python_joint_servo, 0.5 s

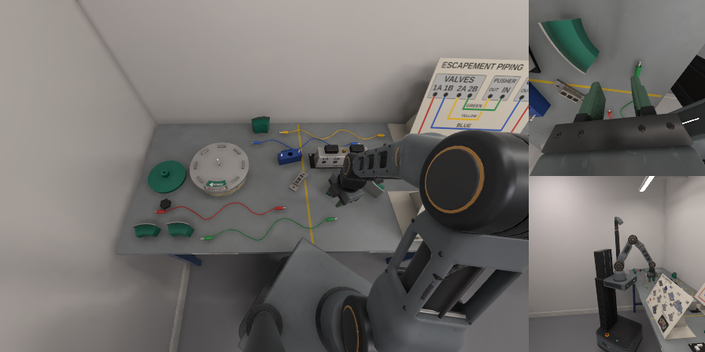R joints -28 23 128 0 29 62, 371 164 98, 0 0 -100, -56 -83 0, 42. Torso joints 573. Base. Head 35 60. Camera -6 205 734, 41 29 -87, 57 -82 0
arm.servo_j([-0.486, 0.400, 2.228, -0.003, 0.512, 1.084])
arm.gripper.move(0.042)
torso.move(0.573)
base.move(0.000, 0.000, 0.000)
head.move(0.612, 1.048)

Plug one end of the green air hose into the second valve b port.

arm.servo_j([-0.529, 0.437, 2.400, 0.005, 0.310, 1.316])
arm.gripper.move(0.041)
